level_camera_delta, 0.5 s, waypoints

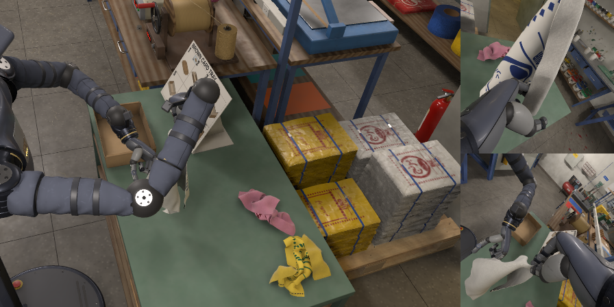R -47 957 1033, 0 100 0, -54 0 84, 0, tips 13 38 125, 18 49 125, 6 44 123, -10 43 56, -22 42 51. L -150 1153 978, -3 45 -89, -96 -26 -10, 28, tips 15 -26 124, 24 -70 125, 6 -68 125, -10 -41 66, -22 -39 59. Base. Camera 2270, 8 72 69, 99 -11 0

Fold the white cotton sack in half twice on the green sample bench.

R500500500500500500501t505525490i502487495m499495497r500500500l501499500 L499508505500500500502t500502500i500500500m500499500r500500500l501500501 B500500500
